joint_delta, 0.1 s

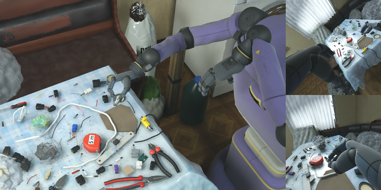R joints 50 43 -29 103 30 -48 85, 694 -258 108, 49 64 -60, 84 -52 14, 3, tips 16 30 104, 26 48 106, 7 48 106. L joints 123 10 -64 105 76 -116 88, 469 3 328, 0 0 -100, -100 0 0, 83, tips 17 11 104, 26 -92 107, 7 -92 107. Torso joints 180. Camera 1133 733 1315, -33 -59 -74, -90 44 4

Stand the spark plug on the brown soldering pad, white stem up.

R418487556534442553577497t506530485i500479486m500488494
